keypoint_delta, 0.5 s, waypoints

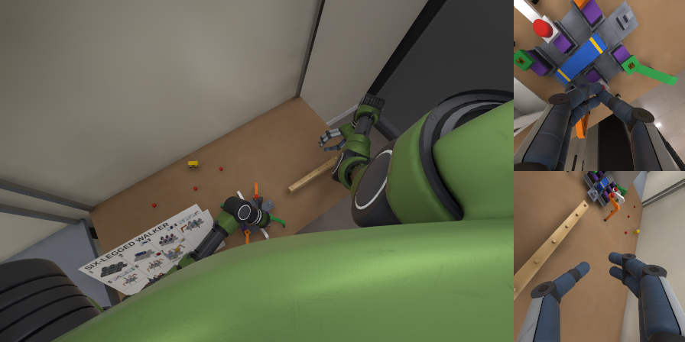R 307 822 460, -77 59 -24, -64 -73 25, 27, tips 0 -22 146, 12 21 147, -12 22 147. L 6 901 128, 0 100 0, 98 0 -20, 0, tips 0 6 145, 12 -5 147, -12 -5 147. Base. Camera 1006, 0 93 38, 100 0 0

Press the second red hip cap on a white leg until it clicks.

R499500500504503499498497501t500500499i500500500m500500500 L499516499498500501498500500t500481490i500515492m500516492 B500500500
